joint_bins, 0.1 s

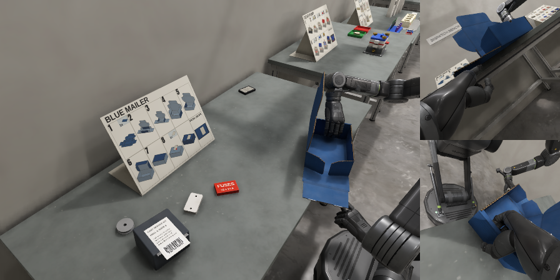R joints 50 30 -50 92 85 -99 -78, 407 -121 810, 5 -8 -100, -61 79 -9, 26, tips 18 26 124, 22 69 124, 4 65 123, -12 63 121, -28 72 110. L joints 32 59 -123 106 -90 -80 138, 239 214 681, 65 -29 -70, -65 26 -71, 0, tips 32 -78 95, 27 -145 95, 5 -40 64, -9 -38 59, -22 -38 55. Torso joints 268. Base. Camera 198 1049 1550, 48 -64 -60, -79 -61 1

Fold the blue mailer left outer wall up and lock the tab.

128 128 128 128 128 128 128 159 128 124 128 127 133 128 128 133 127 128 134 129 127 134 128 128 128 128 128 128 128 128 0 128 128 128 128 128 128 128 128 128 128 128 128 128 128 128 128 128 128 128
